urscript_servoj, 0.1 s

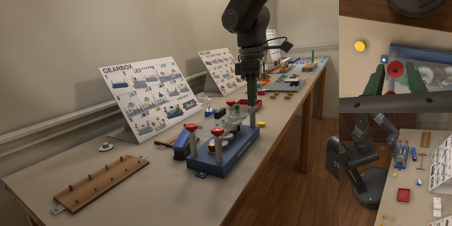R joints 44 29 110 0 40 -24, 278 -299 120, 0 0 -100, 32 95 0, 36. Torso joints 471. Base. Camera 437 336 287, 14 -95 -28, -99 -11 -12
servoj([0.7605, 0.5134, 1.9240, -0.0033, 0.7016, -0.4274])
rq_move(172)
set_torso([0.471])
set_base([0.000, 0.000, 0.0000])

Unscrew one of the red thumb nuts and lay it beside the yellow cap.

servoj([0.7595, 0.5153, 1.9227, -0.0032, 0.7029, 0.0927])
